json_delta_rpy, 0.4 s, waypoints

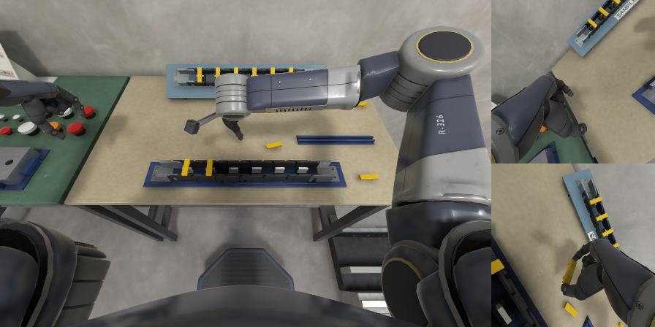R 498 33 935, 7 -26 -96, 91 41 -5, 33, tips 15 14 124, 15 79 125, 7 44 63, -10 41 57, -22 42 51. L 432 438 1032, 0 0 -100, -99 17 0, 43, tips 16 -7 124, 14 -87 125, 6 -44 74, -10 -40 66, -21 -39 59. Base. Head 0 58. Camera 102 2 1371, 53 0 -85, 0 -100 0

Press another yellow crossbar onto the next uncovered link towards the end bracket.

{"right": {"position": {"x": -95.0, "y": 5.5, "z": -4.9}, "rotation": {"roll": -1.0, "pitch": 1.9, "yaw": -20.5}, "grip": 0.19, "thumb": {"thumb_x": 1.1, "thumb_y": 18.4, "thumb_z": -2.6}, "index": {"index_x": 1.4, "index_y": -17.4, "index_z": -2.6}, "middle": {"middle_x": 0.0, "middle_y": 0.4, "middle_z": -0.7}, "ring": {"ring_x": -0.2, "ring_y": 2.2, "ring_z": -1.2}, "little": {"little_x": 0.5, "little_y": -0.5, "little_z": 0.2}}, "left": {"position": {"x": 0.1, "y": -0.2, "z": 0.2}, "thumb": {"thumb_x": 0.0, "thumb_y": -0.1, "thumb_z": 0.0}, "index": {"index_x": 0.1, "index_y": -0.4, "index_z": 0.0}, "middle": {"middle_x": 0.0, "middle_y": 0.0, "middle_z": 0.1}, "ring": {"ring_x": -0.1, "ring_y": -0.2, "ring_z": -0.8}, "little": {"little_x": 0.8, "little_y": -0.1, "little_z": -0.8}}, "base": {"forward": 0.1, "left": -0.4, "turn_left": 0.0}, "head": {"pan": -0.2, "tilt": -0.2}}
